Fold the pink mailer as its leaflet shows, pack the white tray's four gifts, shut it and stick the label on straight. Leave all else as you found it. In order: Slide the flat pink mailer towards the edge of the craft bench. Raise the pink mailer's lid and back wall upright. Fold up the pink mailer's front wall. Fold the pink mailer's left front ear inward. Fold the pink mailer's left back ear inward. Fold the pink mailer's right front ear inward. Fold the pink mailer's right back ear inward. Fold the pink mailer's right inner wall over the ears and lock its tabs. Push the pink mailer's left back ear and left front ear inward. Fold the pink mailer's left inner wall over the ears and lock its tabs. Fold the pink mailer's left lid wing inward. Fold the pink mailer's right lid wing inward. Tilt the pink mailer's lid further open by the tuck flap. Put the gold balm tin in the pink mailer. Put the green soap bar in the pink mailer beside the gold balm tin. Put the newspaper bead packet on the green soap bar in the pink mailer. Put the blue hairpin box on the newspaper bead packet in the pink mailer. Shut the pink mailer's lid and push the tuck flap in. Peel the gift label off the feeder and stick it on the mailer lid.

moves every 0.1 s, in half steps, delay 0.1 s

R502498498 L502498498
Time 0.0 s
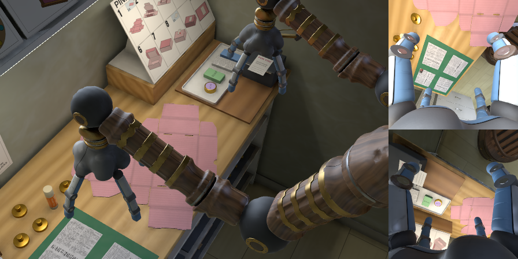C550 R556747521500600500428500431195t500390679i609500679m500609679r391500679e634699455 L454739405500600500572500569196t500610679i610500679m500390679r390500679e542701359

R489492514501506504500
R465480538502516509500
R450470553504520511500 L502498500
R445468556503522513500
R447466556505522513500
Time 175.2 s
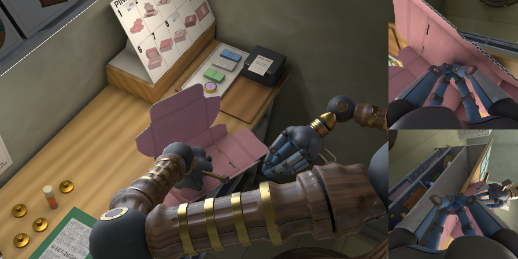C550 R567787451428553455431440540000t500494679i509503680m498510681r489501679e709729441 L509789449517588545543535417000t500508679i509498680m501488680r491498680e477670334

R482498527
R474494535
R469492538
R470492537
R473494531
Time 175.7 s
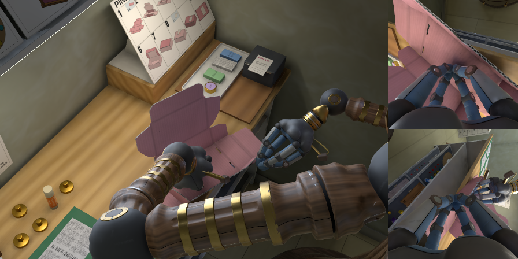C550 R561786458428553455431440540000t500494679i509503680m498510681r489501679e703733443 L509789449517588545543535417000t500508679i509498680m501488680r491498680e477670334

R476494528
R474494527
R472494519500496500500
R471496512500492502500
R469496510500492502500
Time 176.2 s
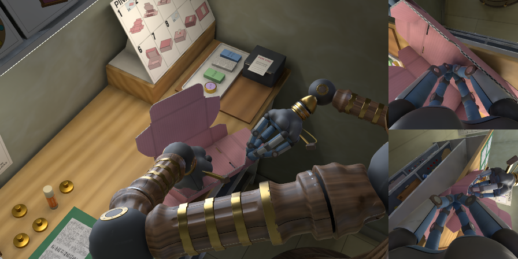C550 R554785466429553454430440539000t500494679i509503680m498510681r489500679e693738447 L509789449517588545543535417000t500508679i509498680m501488680r491498680e477670334

R467496509500490502500
R459496500498484502500
R454498486497480503500
R459498479500486502500m502463472e448516515
R469498475500494500500e473508511
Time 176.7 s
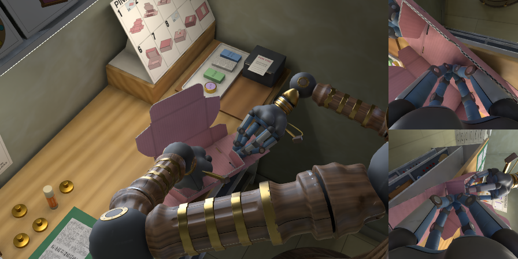C550 R543784466434550444427439531000t500493679i509503680m498510681r489500679e677744451 L509789449517588545543535417000t500508679i509498680m501488680r491498680e477670334

R478496471
R487496473 L502510500
R504496501
R519496535
R524494550
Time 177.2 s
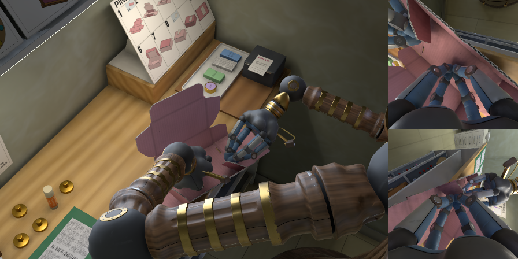C550 R538783461436550442426439529000t500494679i509503680m498510681r489500679e674745452 L509789449517588545543535417000t500507679i509498680m501488680r491498680e477670334

R524494552
R524496552
R523500554
R519500555498504498500
R513500554495508495500
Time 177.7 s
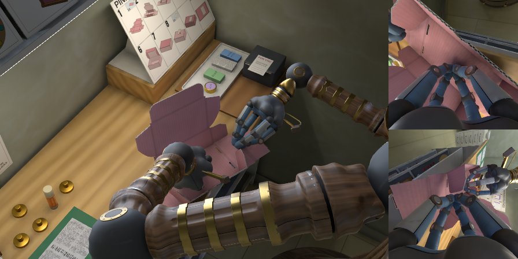C550 R545782476436550442426439529000t500494679i509503680m498510681r489500679e671745452 L509789449517588545543535417000t500507679i509498680m501488680r491498680e477670333

R509502555491512492500
R504504558490514492500
R498504559490516492500
R490506557488518489500
R481508551490516492500
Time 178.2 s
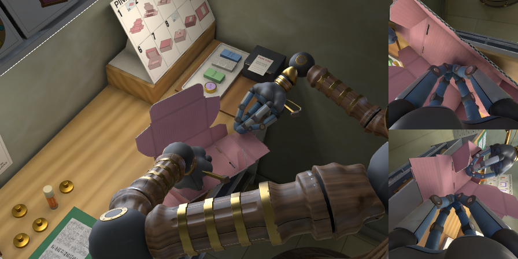C550 R546783492432549445427447543000t500494679i509503680m498510681r489500679e663747452 L509789449517588545543535417000t500507679i509498680m501488680r491498680e477670333

R472508547493512492500
R468508546495510493500
R464510544495510495500
R459508528497506495500
R455506511499504496500
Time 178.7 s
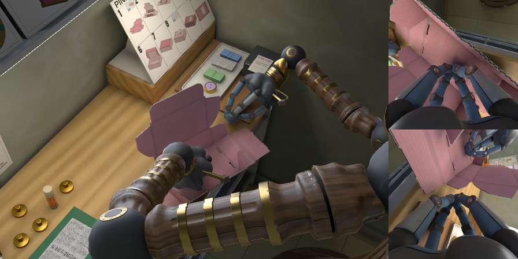C550 R538786505429549449430455555000t500494679i509503680m498510681r489500679e645748454 L509789449517588545543535417000t500507679i509498680m501488680r491498680e477670333

R453504488
R458502475
R476502481
R494500491
hold
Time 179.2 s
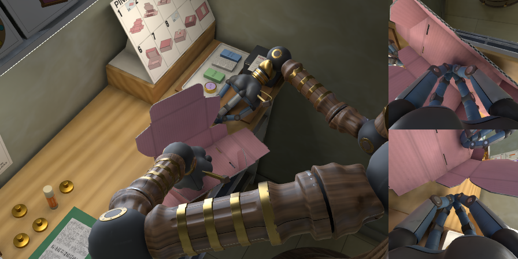C550 R527787503429550450429457557000t500494679i509503680m498510681r489500679e637748455 L509789449517588545543535417000t500507679i509498680m501488680r491498680e477670333

hold
hold
hold
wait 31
R506496491
R512494480
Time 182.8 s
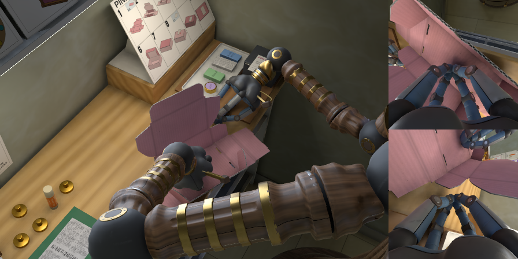C550 R527787503429550450430457557000t500494679i509503680m498510681r489500679e638748455 L509789449517588545543535417000t500507679i509498680m501488680r491498680e477670333

R521492470
R526494463
R527494461502502502500
R524496464503504505500e577496502
R522496466505504505500
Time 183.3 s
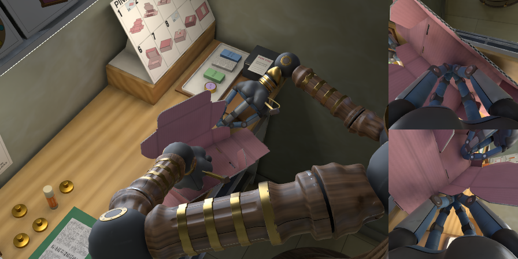C550 R533785494428551452431456557000t500494679i509503680m498510681r489500679e653748453 L509789449517588545543535417000t500507679i509498680m501488680r491498680e477670333

R519494467505504505500
R513496466505504507500
R506496462509506508500
R504496462509508508500
R502496464509508508500
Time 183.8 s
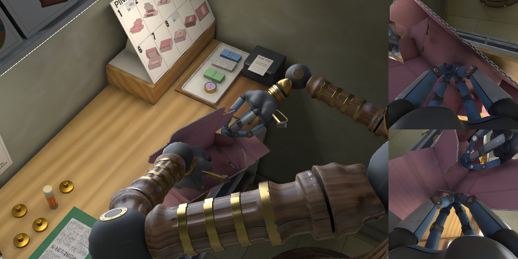C550 R536784485424550459436449557000t500494679i509503680m498510681r489500679e672745453 L509789449517588545543535417000t500507679i509498680m501488680r491498680e477670333

R490496461512510511500
R477498456514510511500
R471498463510508508500
R469496473505506505500
R466498485
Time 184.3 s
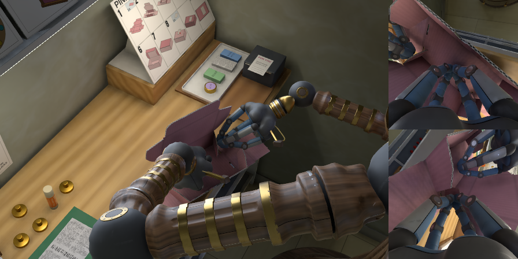C550 R531783475417547470445439556000t500494679i509503680m498510681r489500679e682743450 L509789449517588545543535417000t500507679i509498680m501488680r491498680e477670334

R467500493502500502500
R478500497t500521486i466497476m502466476r531500478
R494500499500500500500t500516490i474497483m502474483r523500485
Rt500511493i480497488m502480488r517500490
Ri480497488
